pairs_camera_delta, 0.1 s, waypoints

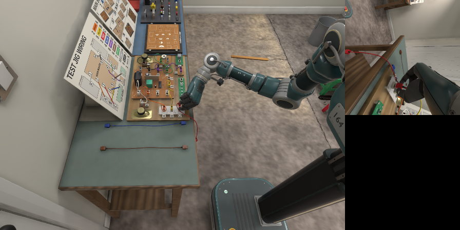R 36 -40 901, -73 45 52, 4 78 -62, 4, tips 15 32 124, 16 58 125, 7 45 63, -10 43 56, -22 42 51. Base. Camera 1550, 1 -57 -82

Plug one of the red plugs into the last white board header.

position x=-1 y=+2 z=+1 rotation rx=-0.1 ry=-0.4 rz=-0.7 grip=-4 thumb thumb_x=+1 thumb_y=+14 thumb_z=-4 index index_x=+2 index_y=-13 index_z=-5 middle middle_x=+0 middle_y=+0 middle_z=+0 ring ring_x=+0 ring_y=+0 ring_z=+0 little little_x=+1 little_y=-1 little_z=+1 | base forward=+0 left=-1 turn_left=+0.0
